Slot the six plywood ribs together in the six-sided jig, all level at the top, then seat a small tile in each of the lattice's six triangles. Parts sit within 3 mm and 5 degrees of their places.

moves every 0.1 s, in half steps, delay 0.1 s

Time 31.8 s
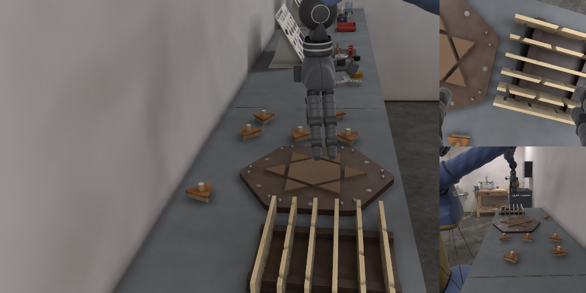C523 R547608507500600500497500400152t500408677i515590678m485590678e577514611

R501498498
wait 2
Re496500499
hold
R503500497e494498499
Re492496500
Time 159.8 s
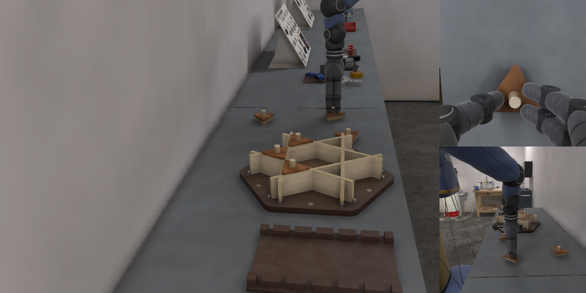C523 R595658688498600492477492403021t500478677i515521678m485521678e679520739

Rt500505500m500495500
Rt500505500i500494500m500495500
Rt500505500i500494500m500495500
Rt500505500i500494500m500495500
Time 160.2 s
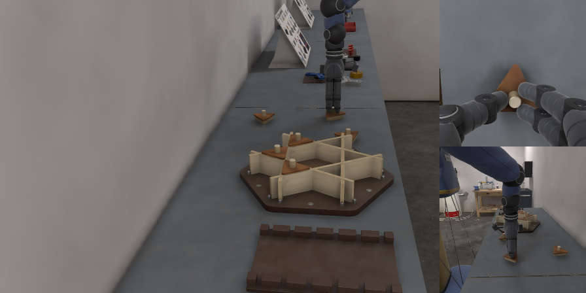C523 R595658688498600492477492403008t500484677i515514678m485515678e679520739

Rt500503500i500494500m500495500
Rt500502499i500498499m500498499
Rt500503498i500498498
hold
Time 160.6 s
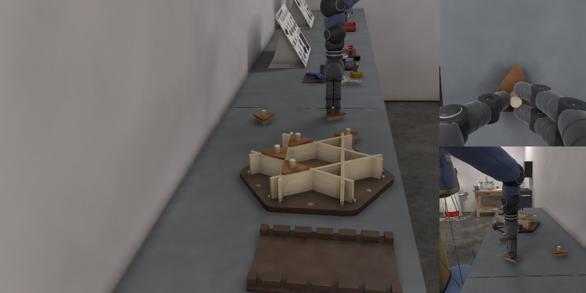C523 R595658688498600492477492403004t500486677i515511679m485513679e679520740

Rm500498499
hold
hold
R501488498
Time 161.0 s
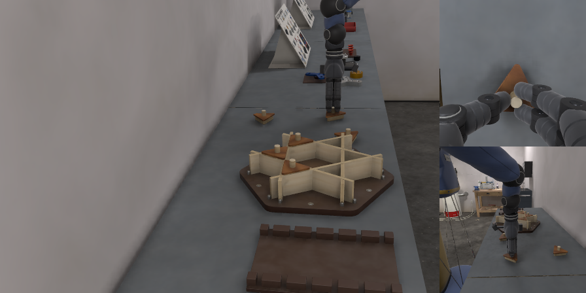C523 R595658688498600492477492403003t500486676i515511678m485513678e679520739

R501476498
R501452498
R501428496
R501410487
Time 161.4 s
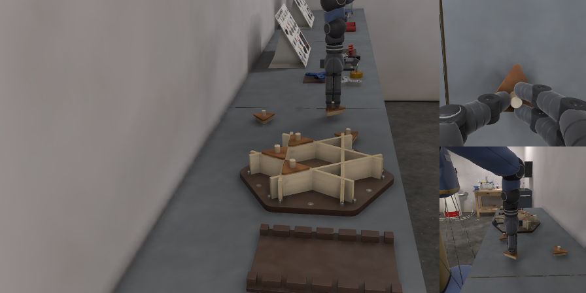C523 R595649688498600492477492403003t500486676i515511678m485513678e684519740

R500408473
R498426447
R492450417
R488472392
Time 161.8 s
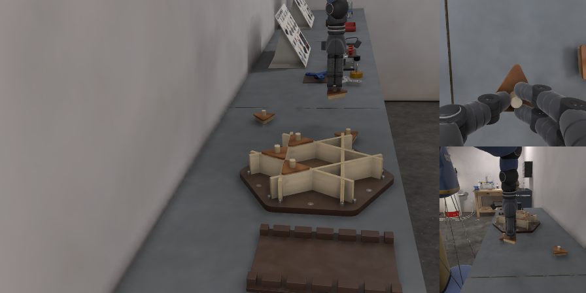C523 R594633677497600493477492403003t500486676i515511678m485513678e681517740

R489488377
R490496373
R490496375
R490496375
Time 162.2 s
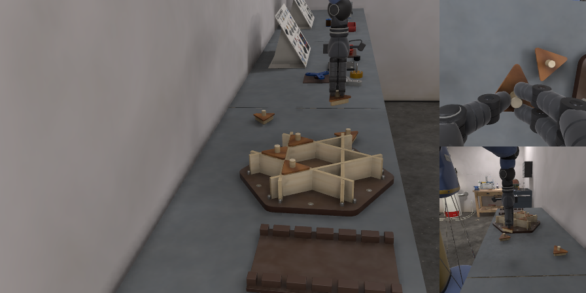C523 R591632654498600493477493403003t500486676i515511678m485513678e665515736

R488496375
R488498375
R486496376
R490496375500498500500
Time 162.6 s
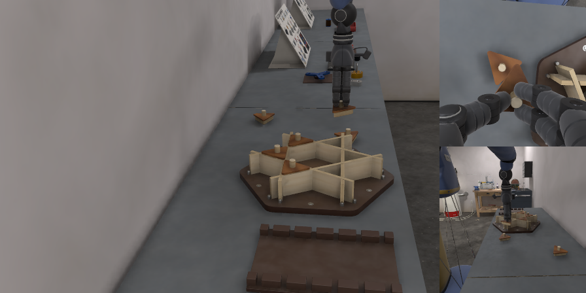C523 R588632624498600493477493403003t500486676i515511678m485513678e631516723

R491496377
R491496377
R493496376
R492498372
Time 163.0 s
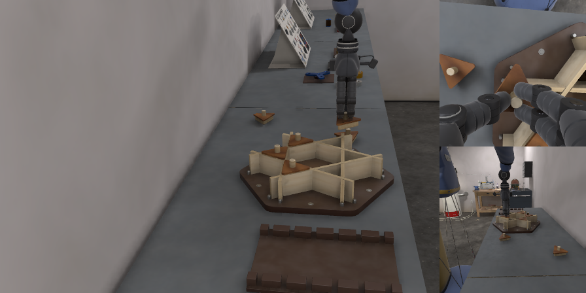C523 R585632597498600494478493403003t500486676i515511678m485513678e605518703

R492498374
R492498383
R492496397
R494504425
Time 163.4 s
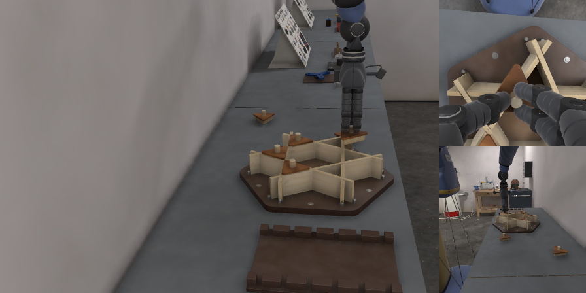C523 R583632574498600494478494403003t500486676i515511678m485513678e589520686

R499512453
R501516477
R502518491
Re489412482
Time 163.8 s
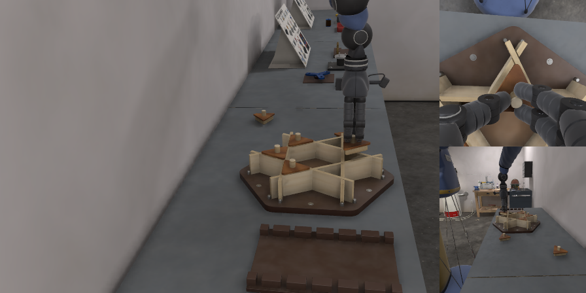C523 R582636566498600493478493403003t500486676i515511678m485513678e582525675

R501502498
Re488402484
Re488402482
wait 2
R503498497499500502500e505492511
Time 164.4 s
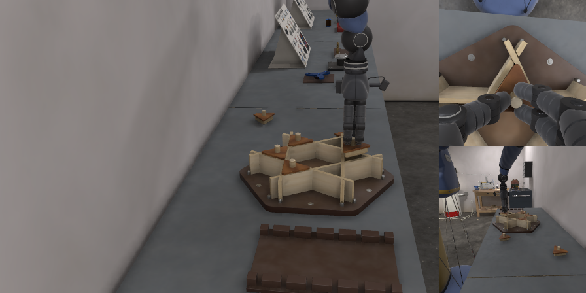C523 R582636565498600493478493403003t500486676i515511678m485513678e582525675

R503500497499498502500e504488507
R502504500499498504500e504486507
R502506500497498505500e507486513
R504506501e507492513
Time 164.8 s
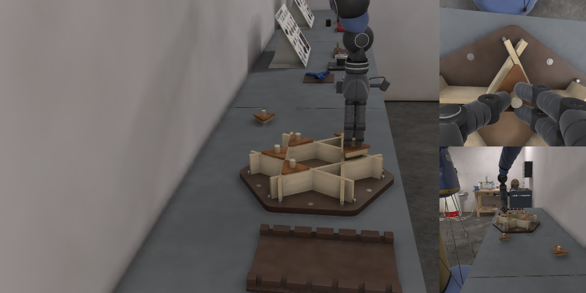C523 R582637565496600492479491403003t500486676i515511678m485513678e582522675

R502502500499500502500
R501504498
R501510498
R501514498
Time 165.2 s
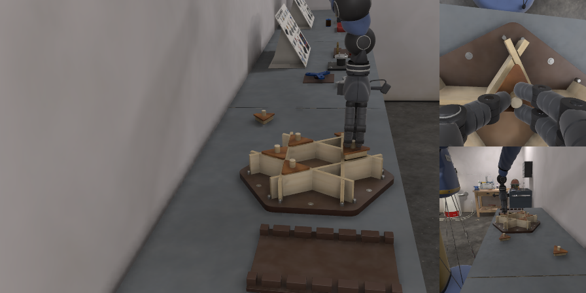C523 R583639566495599491479490403003t500486676i515511678m485513678e582522676

R503514497
R503514497
R504512499
R502506500
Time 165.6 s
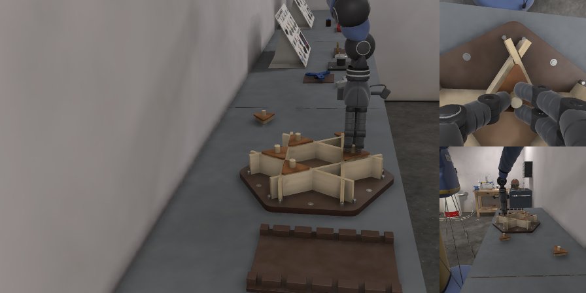C523 R583642566495599491479490403003t500486676i515511678m485513678e582525675

R501500498
R501500498
hold
hold
R501498498
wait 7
Ri500499500m500498499
Rt500499500i500502500m500501499
Rt500494501i500507501m500505500
Rt500491500i500510500m500507500
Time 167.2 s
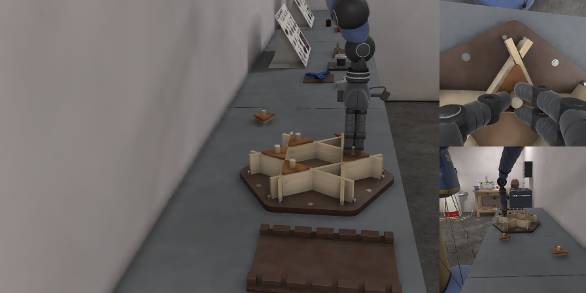C523 R583643566495599491479490403005t500486676i515512678m485515678e582525676

Rt500491500i500509500m500507500
Rt500492501
Rt500494501m500502500
hold
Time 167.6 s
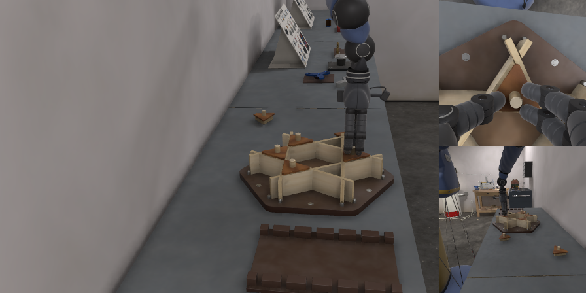C523 R583643566495599491479490403021t500478676i515521678m485521678e582525675

R502496500
R504486499t500496501
R504474499t500499501
R502464501500498500500t500502500
R505464511500494500500t500503500
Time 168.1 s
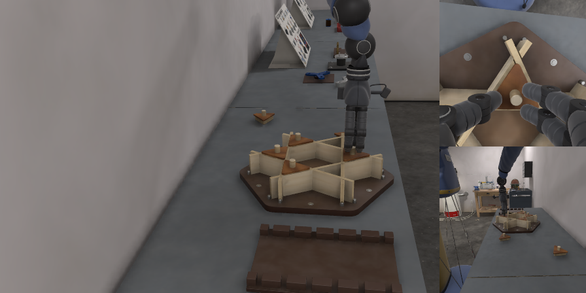C523 R583641566494599491479490403024t500474677i515521678m485521678e583524676

R509478539502486500500
R514490567501478498500e551486574
R519496596501470498500e576488601
R522498616501464498500
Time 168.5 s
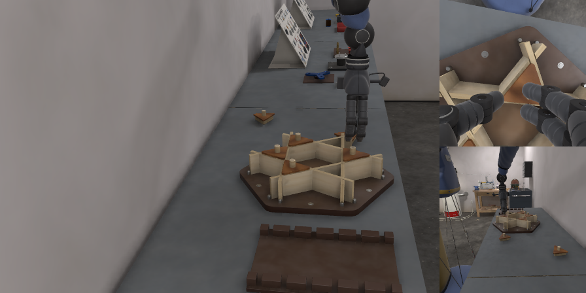C523 R585636577496599491492490401022t500477677i515521678m485521678e593519691

R523500622501460498500
R525500621502458500500e612490605
R523498622502458500500e614486596
R523498620504460499500e613492586
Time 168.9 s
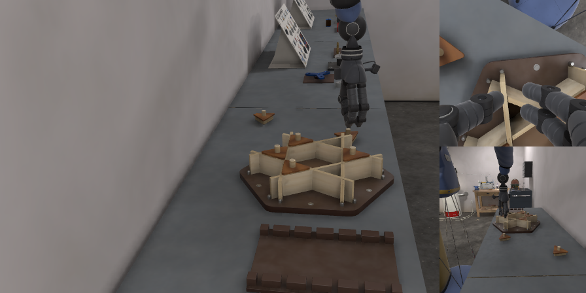C523 R590636604500600490523491403021t500477677i515521678m485521678e617517713

R524500616503462497500e610498572
R521508606504464499500e601500562
R516526583504472499500
R511544553504482499500
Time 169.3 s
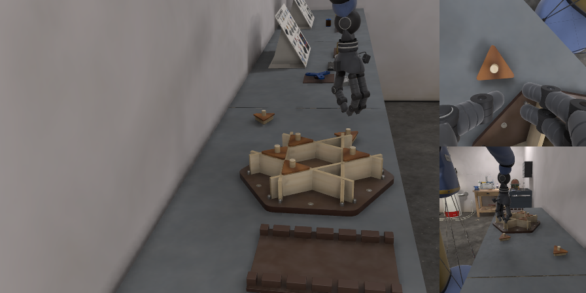C523 R594637627503600492546491412021t500477677i515521678m485521678e635516725

R506556525502492500500
R502556508
R502538500
R501520498
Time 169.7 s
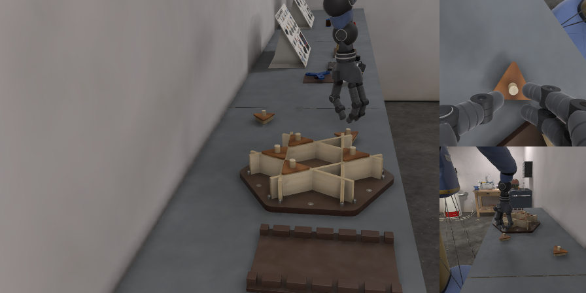C523 R595649635504600493553492416021t500477677i515521678m485521678e639521727

R504506499500498502500
hold
hold
hold
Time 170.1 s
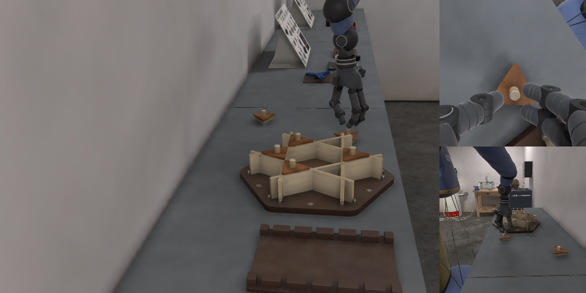C523 R595652635504600493554492416021t500477677i515521678m485521678e639523727

hold
hold
R501498496
hold
hold
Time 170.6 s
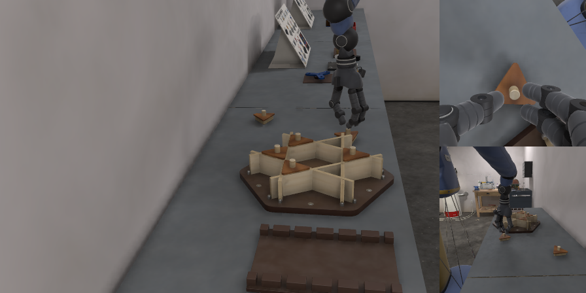C523 R595652635504600493554492416021t500477677i515521678m485521678e639523727

hold
R500502498
R500508498
R501518496e495504497
R503526495502502500500
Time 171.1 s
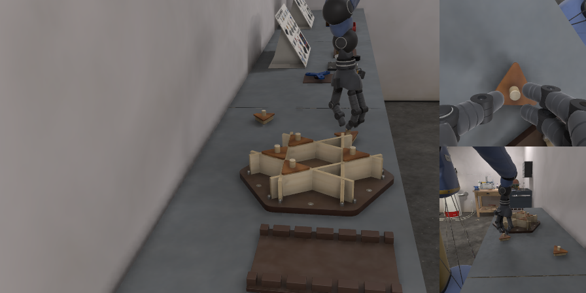C523 R595654634504600493554492416021t500477677i515521678m485521678e638524726

R503522495
R501512496
hold
R504498499
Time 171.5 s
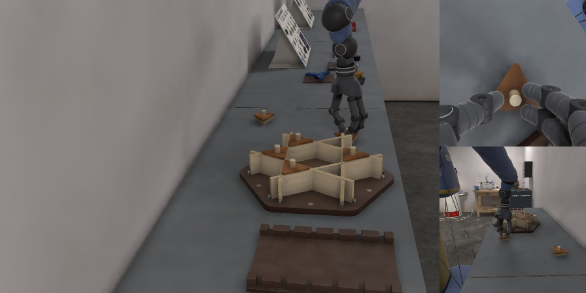C523 R595658634504600494553493416021t500477677i515521678m485521678e636525725

Rt500505500i500497500m500496500
Ri500496500
Rt500505500m500495500
Rt500505500i500496500m500495500
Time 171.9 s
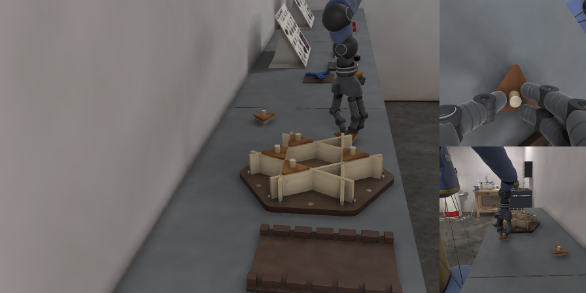C523 R595658634504600494553493416014t500482677i515518678m485518678e636525725

Rt500505500i500496500m500495500
Rt500505500i500496500m500495500
Rt500505500i500496500m500495500
Rt500501500i500496500m500499500
Rt500502499i500499500m500499499
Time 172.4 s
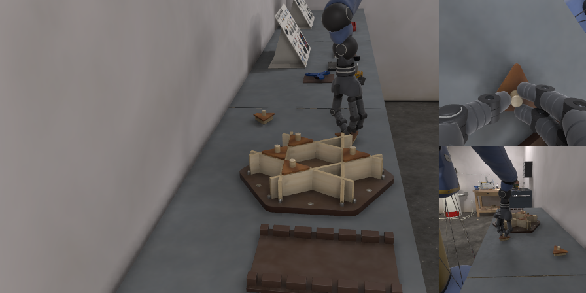C523 R595658634504600494553493416004t500487677i515514678m485513679e636525725

R501498498t500504498i500499499m500498499
hold
Ri500498499m500497499
hold
R501496498
R501490498
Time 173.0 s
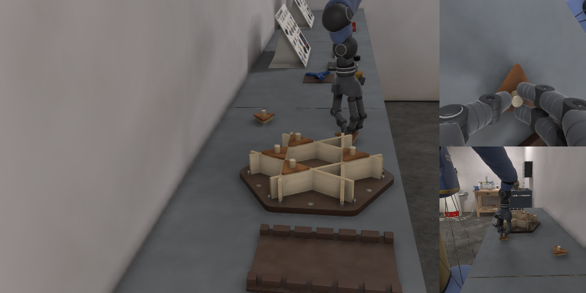C523 R595658634504600494553493416004t500487677i515514678m485513678e636525725

R501480498
R501456498
R503432497
R500416492500498500500e514464509
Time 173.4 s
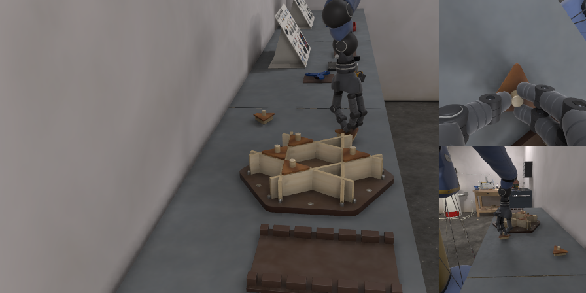C523 R595652634504600494553493416004t500487677i515514678m485513678e638522726

R495414481e498462500
R482424461500494500500e470470487
R471442439501490498500e439476467
R459466417501486498500e409484448
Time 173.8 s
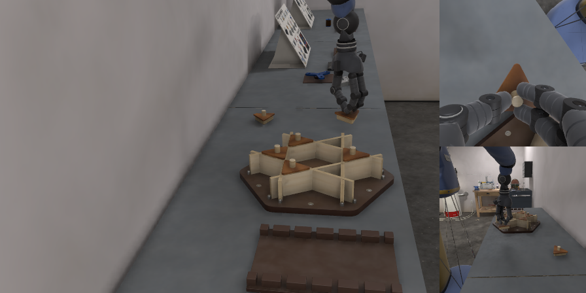C523 R593636630503600493555493417004t500487677i515514678m485513678e636516725

R451488401500482500500e395490431
R450494395500482500500
R452496394500482500500
R458498403500484500500
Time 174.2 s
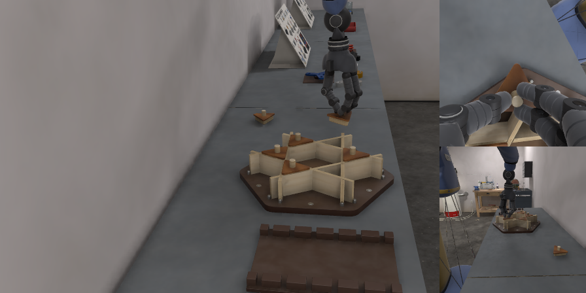C523 R583632610505600494565493424004t500487677i515514678m485513678e613513710

R463496416498486500500e435500433
R473504441499490502500
R485510463499494502500
R493512481
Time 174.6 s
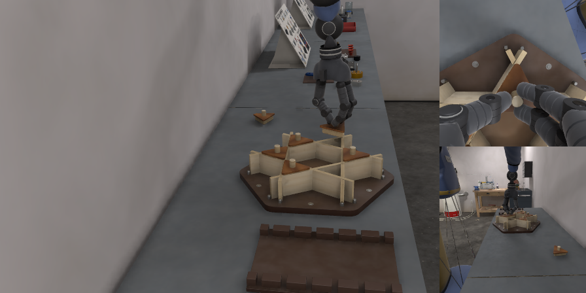C523 R575633593506600495572493431004t500487677i515514678m485513678e597513695

R500518492500498500500
R503512497
hold
hold
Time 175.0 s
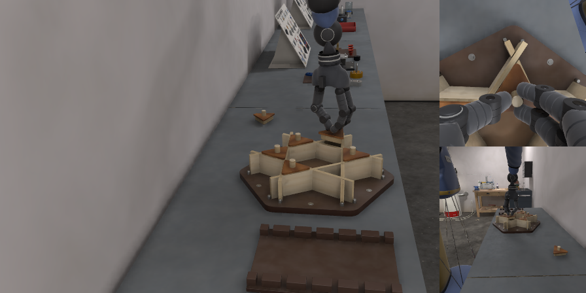C523 R574637590506600495574492433004t500487677i515514678m485513678e594515692

hold
hold
R501498498500502500500
R500502498
R500504498500504500500
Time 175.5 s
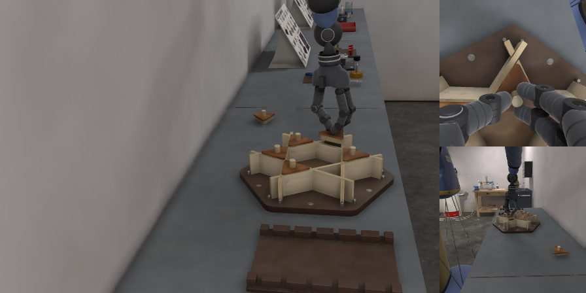C523 R573637590506600495573492432004t500487677i515514678m485513678e594516692

R500504498
R501504498500502500500
R501506498
R501510498
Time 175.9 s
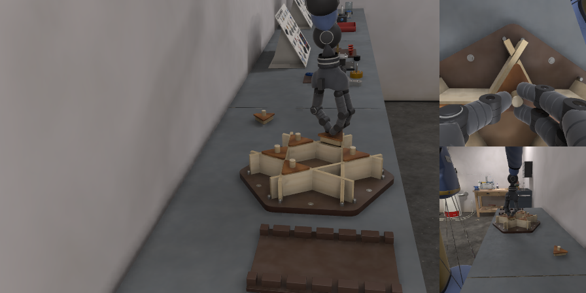C523 R573638590506600494572492431004t500487677i515514678m485513678e594517692

R503514497
R503516497
R501516498
R501510498
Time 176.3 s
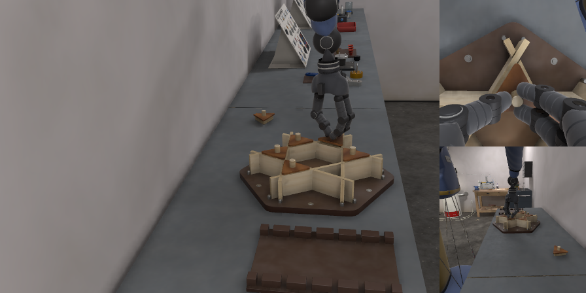C523 R573643590506600495572492431004t500487677i515514678m485513678e594520692

hold
R501498498
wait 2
Rt500502499
Rt500501500i500499500m500499500
Rt500499500i500501500m500501500
Rt500498500i500502500m500502500
Rt500496500i500504500m500504500
Rt500495500i500505500m500505500
